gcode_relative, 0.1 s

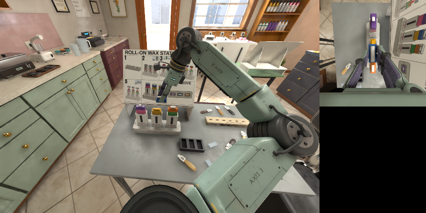R 654 -15 245, 3 34 -94, 100 -9 0, 21. Base. Camera 240 -1 537, 76 0 -65, 0 -100 0

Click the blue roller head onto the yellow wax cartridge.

G91 G1 X0.7 Y7.0 Z-10.7 A0.0 B0.0 C0.0 S0.0
